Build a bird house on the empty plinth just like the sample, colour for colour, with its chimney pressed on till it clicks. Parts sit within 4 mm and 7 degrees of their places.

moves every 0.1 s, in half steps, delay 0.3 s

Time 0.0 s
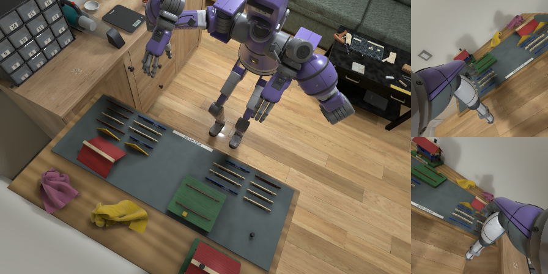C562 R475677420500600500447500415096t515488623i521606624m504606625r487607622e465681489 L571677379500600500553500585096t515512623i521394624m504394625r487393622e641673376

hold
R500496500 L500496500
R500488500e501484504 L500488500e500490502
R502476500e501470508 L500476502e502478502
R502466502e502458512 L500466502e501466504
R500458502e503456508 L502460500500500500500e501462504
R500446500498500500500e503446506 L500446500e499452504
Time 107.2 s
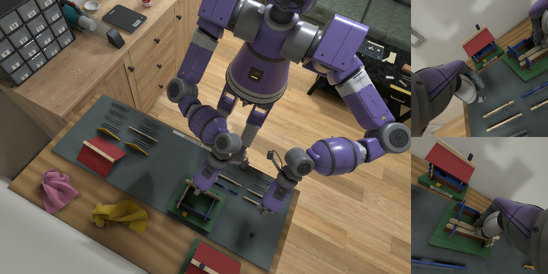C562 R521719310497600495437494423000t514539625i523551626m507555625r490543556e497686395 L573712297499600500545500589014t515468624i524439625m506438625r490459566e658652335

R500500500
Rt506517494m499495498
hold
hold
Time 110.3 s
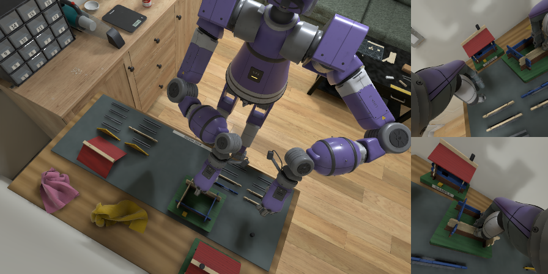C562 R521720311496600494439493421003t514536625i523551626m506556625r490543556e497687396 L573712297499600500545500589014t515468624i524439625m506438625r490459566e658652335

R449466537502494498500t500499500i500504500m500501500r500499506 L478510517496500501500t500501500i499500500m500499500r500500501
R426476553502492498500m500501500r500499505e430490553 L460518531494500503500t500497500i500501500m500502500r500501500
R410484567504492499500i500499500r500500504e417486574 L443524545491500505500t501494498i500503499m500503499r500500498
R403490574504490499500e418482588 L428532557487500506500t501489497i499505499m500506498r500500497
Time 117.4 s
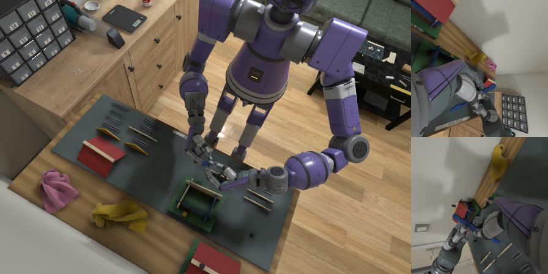C562 R522695329565507424435557450002t515538625i524555626m506555626r490541566e509703449 L522689322426500567555443561000t515461624i523447625m507447625r490457555e640673337

Rt501514495i498493497m500495497 Lt500497499i500501499m500501499
Rr500500497 L500500498t500501500i500499500m500499500
Ri499492497m499495498r500500497 L503500496t500501500i500499500
L504500497t500502500i500498500m500498500
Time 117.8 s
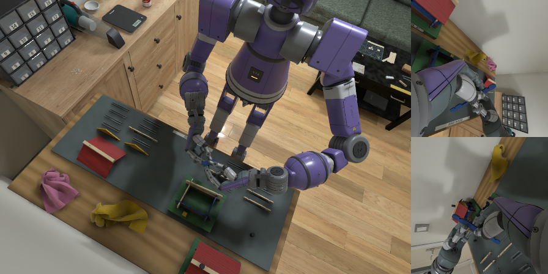C562 R522695329565507424435557450000t515539624i524553626m506554625r490541564e509703449 L522689322426500567555443561000t515461624i523447625m506447625r490457555e640673337

R496500503502500502500r500500497 L509500491t500502500i500497500m500498500
R489500507501498506500 L518500484t500504500i500496500m500496500
R484500502504494515500r500501497 L534504474497500496500t501503500i500496500m500496500r500500501
R481502489509488523500 L547510468491502493500t501501500i500497500r500501505
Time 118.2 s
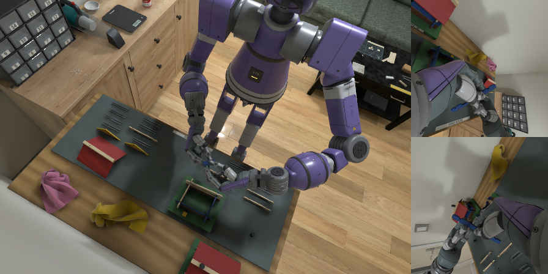C562 R522695329565507424435557450000t515539624i524553626m506554625r490541561e509703449 L523689322426500567555443561004t514464624i523445625m506445625r490457555e641673337

R483504474513480536500e430480452 L557516467482504485500m500498500
R485508462516476547500m500494497r500501499e425474431 L562526472473506478500t500500501r500501505
R486508452519474553500e431468414 L565534481462506471500t500501500r500501505
R489510446521472555500 L564542492454508466500r500501505
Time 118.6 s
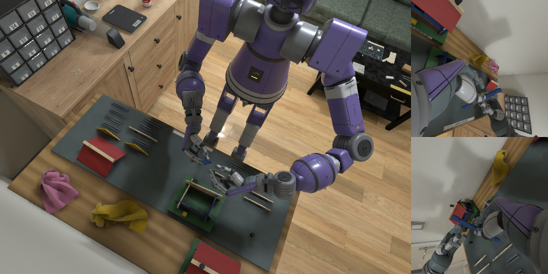C562 R519696329567516427432552449000t515539624i525553626m506554625r490541557e503702448 L529690317426504567554444563011t515467624i523440625m506441625r490458557e644671337

R493508445521472555500 L561540496448508465500
R493512445521472555500 L561546500449510463500
R495510445519472557500 L561546500449510461500r500500501
R495510445519472557500t503513495r500501499 L558548502451508461500
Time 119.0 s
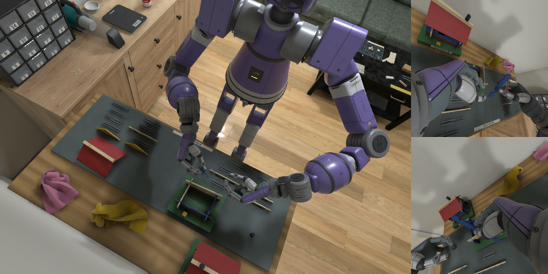C562 R516699320567549444426533441000t515539624i525552626m506554625r490542556e489696431 L543698313432535565547452574012t515467624i523440625m506440625r490459564e652663337

R497510445519472555500 L558548502450508463500
R497512445521472555500 L558550504449510463500
R497514445521472555500 L558550502447510461500
R499516445519474553500 L558552504449508461500
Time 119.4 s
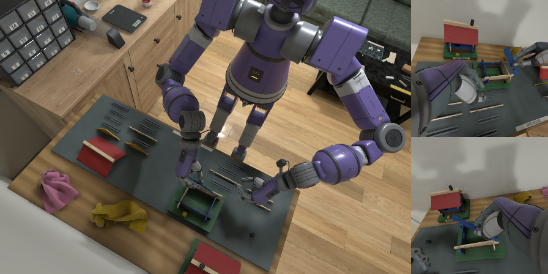C562 R515702311552577463429515431000t515539624i525552626m507554625r490543556e484687411 L555708312449569551541468585013t515467624i523440625m506440625r490459566e659656338

R500524454516478547500 L554554501452508465500
R501532464511482538500 L546552502458508470500
R499538476508486527500e518484472 L534548503467506475500
R500538486504492517500e512494485 L522540501478504483500
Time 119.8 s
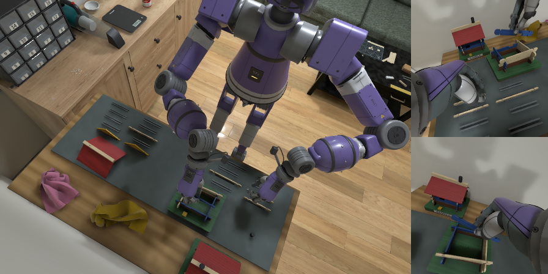C562 R513707299519597486444499417000t515539624i525552626m507554625r490543555e487678393 L569721312477595519541492591013t515467624i523440625m506440625r490459566e663656342

R499532492501496506500 L514532502487502490500
R500522498 L506520501
R500508500 L500508500
hold
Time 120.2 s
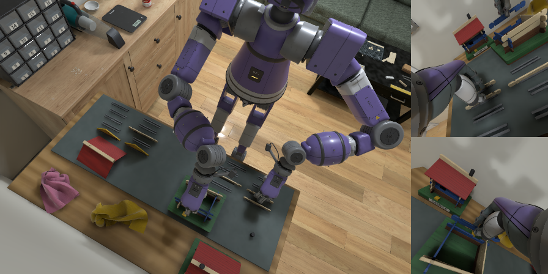C562 R512714293498600494454494412000t515539624i525552626m507554625r490543555e491674386 L578731311495600496545506589013t515467624i523440625m506440625r490459566e663661345

hold
hold
hold
R502502500500502502500
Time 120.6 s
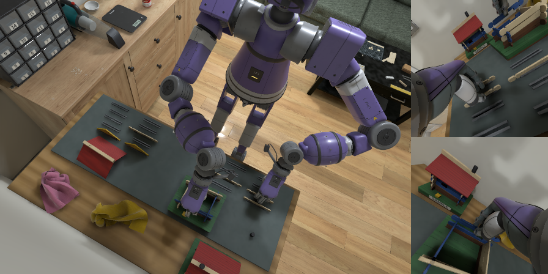C562 R512717293498600494454494411000t515539624i525552626m507554625r490543555e492675386 L579733311496600494545507589013t515467624i523440625m506440625r490459566e663663346

R504504501497506506500
R504506501497508508500
R504508501497508508500
R504510501
R502510500500502502500
R500510500
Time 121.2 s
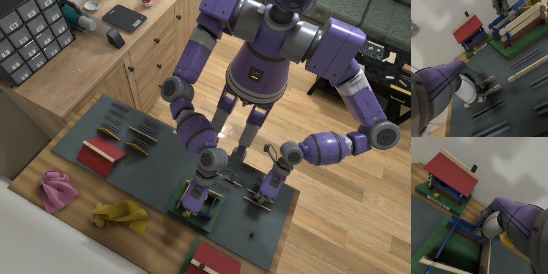C562 R512717293495600493451491413000t515539624i525552626m507554625r490543555e493675386 L579733311496600494545507589013t515467624i523440625m506440625r490459566e663663346

R500510500
R500510500
R500508500
R500506500
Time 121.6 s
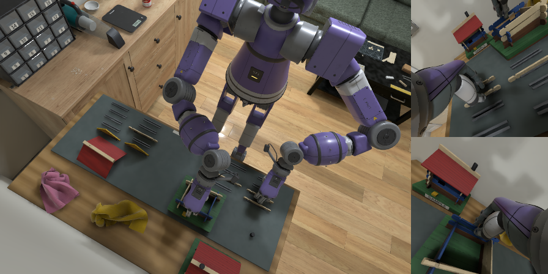C562 R513719293493599492450490414000t515539624i525552626m507554625r490543555e495676386 L578733311496600494545507589013t515467624i523440625m506440625r490459566e663663346

hold
hold
R500500500t503513496i497492497
hold
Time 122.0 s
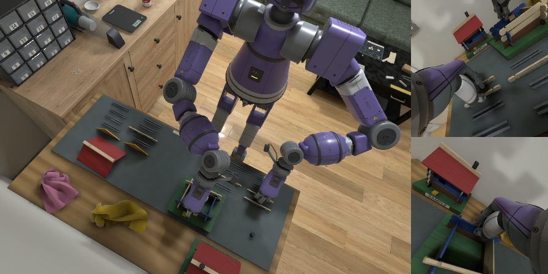C562 R513721293492599492450489414000t515539624i525552626m507554625r490543555e495676386 L579733311496600494545507589013t515467624i523440625m506440625r490459566e663663346

hold
hold
hold
hold
Rt503512496i498493497m499495498 L500504500
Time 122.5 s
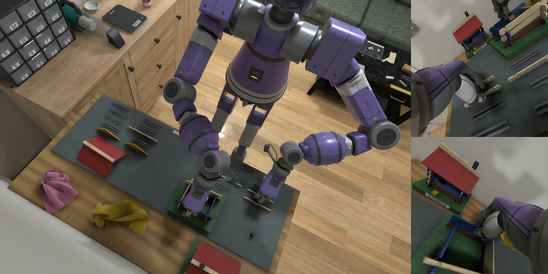C562 R513721293493599492450490414000t515539624i524553626m507554625r490543555e495676386 L579733311496600494545507589013t515467624i523440625m506440625r490459566e663663346

R500500500t501505499i499497499m500498499 L500508498
R500498500t500499500i500501500m501500500 L500514498500500498500
Rt500499500m500501500 L500516498t500498500i500502500m500502500
R500494498t500499500i500502500m500502500 L500514500t500496500i500504500m500504500
R498488500t500498500i500502500m500502500 L500510502m500504500
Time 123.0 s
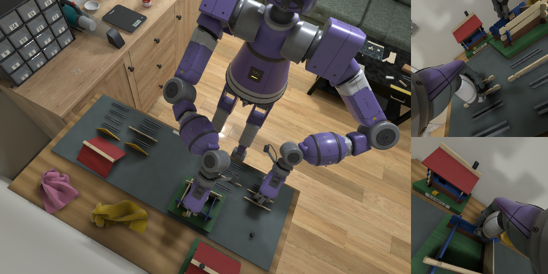C562 R513720293493599492450490414000t515538624i523553626m506555625r490543555e495676386 L579734311496600494545507589013t515467624i523440625m506440625r490459566e663663346

R497478506t500496500i500504500m500504500 Lt500496500i500504500m500505500
R490474513t500498500m500502500r500498504 L500502500t500496500i500504500m500505500
R478474531t500497500i500505500m500503500r500497506 Li500504500m500505500
R467482550r500498507 Lt500501500i500505500m499500500
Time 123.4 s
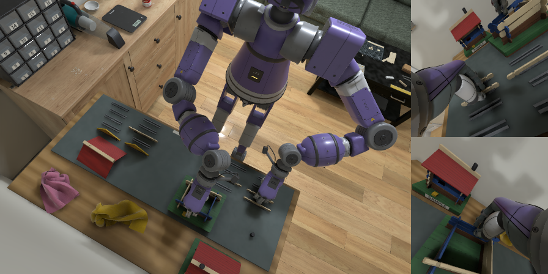C562 R513719293492599492450490414005t515536625i523555626m507557625r490543555e495676386 L579737311497600494545507589006t515464624i523443625m506443625r490459566e662664346

R452498572500498498500r500499506 Lt500496499i500501500m500502499
R440510587e428510583 L500500500t501490497i499502499m500504498r500500498
R433518596502498498500r500500503 L500496500t501485495i499504497m500506497r500500497
R432520598502498498500 L498488500500502500500t501487495r500500497
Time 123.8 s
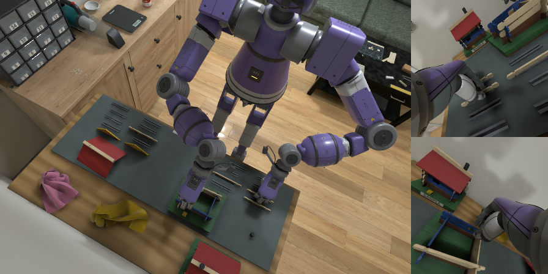C562 R507714301493599492450489414012t515533625i523561626m507560625r490541562e489677391 L579737311497600494545507589002t515464625i524447626m506446626r490459566e662665346

R432522600502498498500 L492480497500508500500t501487496i499506498m499507497r500500497
R432522600502498498500 L482472496500516500500t501488496r500500497
R430522602502498498500e446470614 L469466492500528500500i498507498r500500497
R430522602500498498500e451458612 L455464488500540500500r500500497
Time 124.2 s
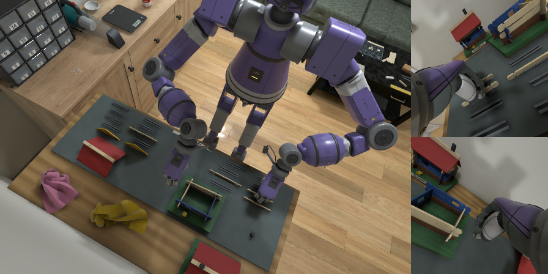C562 R493717321494599492451490413013t515533625i523561626m507560625r490540566e474678410 L578736311497600494546507588000t515461624i524446625m507447625r490459563e662664346

R430522598500498498500e457448609 L446466485500550500500
R430522600502498498500 L440470484500556500500r500499497
R430520600502498498500 L436468481500560502500
R434522598 L436470483502560502500
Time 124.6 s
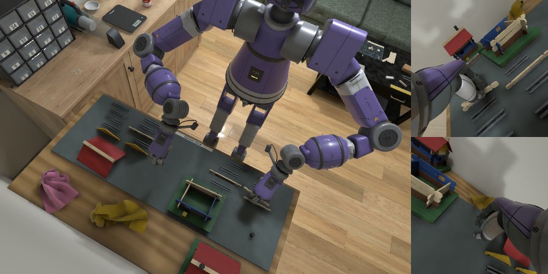C562 R479722342495600492452491413013t515533625i523561626m507560625r490540566e463673434 L571729309496600495565507575000t515461624i523446626m506447625r490459559e661661343

R435526592500498498500 L436468481502560500500r500499499
R445528579 L436468483500560500500
R455530565502498498500 L434468481500560500500
R470526542 L436470481500560500500
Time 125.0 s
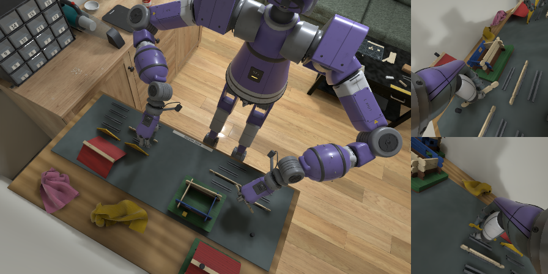C562 R465726363496600493453492412013t515533625i523561626m507560625r490540566e457659455 L557722306493600497591507541000t515461624i523446626m506447625r490458556e654656335

R485522522 L436470483500560500500
R495516509 L436468483502560502500
R500510502 L441476486502554500500
L447486489500546500500
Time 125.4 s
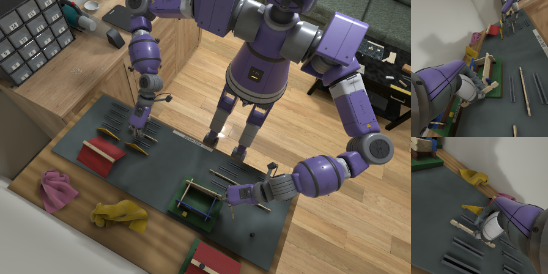C562 R456732375497600494455493411013t515533625i523561626m507560625r490540566e456649464 L544716302494600500600506499000t515461624i523446626m506447625r490457556e640653326

L459498492500536500500
L473506494500526500500
L486510496
L496512497498504500500
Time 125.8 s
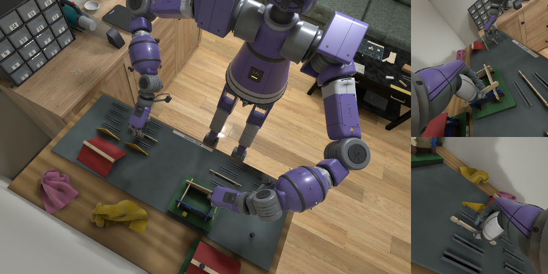C562 R456734376497600494454493411013t515533625i523561626m507560625r490540566e456650465 L532712299494600504593507463000t515461624i523446626m506447625r490457556e621654321

hold
hold
hold
hold
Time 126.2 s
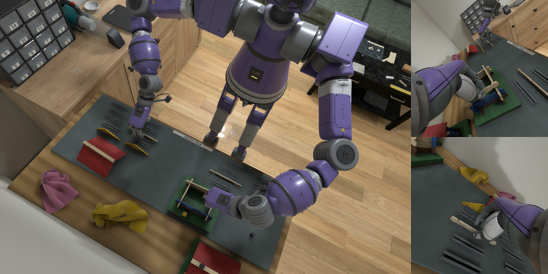C562 R456734376497600494454493411013t515533625i523561626m507560625r490540566e456650465 L529714298494600504589507455000t515461624i523446626m506447625r490457556e613655321

hold
L502502502500500502500
L504502503501502506500
L505504505501502508500
L505504505499502506500
L504506503499502504500
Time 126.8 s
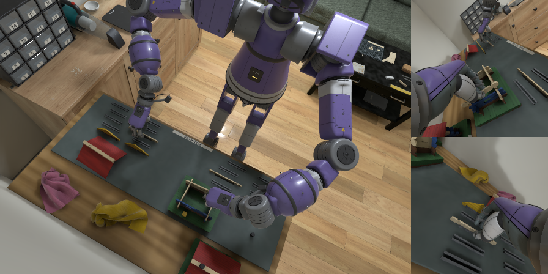C562 R456734376497600494454493411013t515533625i523561626m507560625r490540566e456650465 L529714299493600503589508455000t515461624i523446626m506447625r490457556e614656321

L500508502499502504500
L500510502
L500508500498500502500
hold
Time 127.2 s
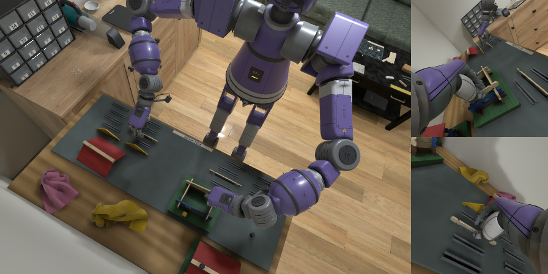C562 R456734376497600494454493411013t515533625i523561626m507560625r490540566e456650465 L530715299489599504588512453000t515461624i523446626m506447625r490457556e616657322

hold
hold
hold
hold
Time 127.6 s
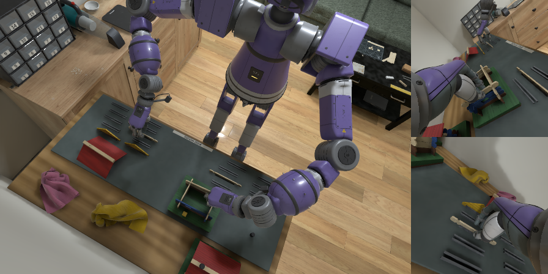C562 R456734376497600494454493411013t515533625i523561626m507560625r490540566e456650465 L530716299488599503588512453000t515461624i523446626m506447625r490457556e616658322

hold
hold
hold
L498500498
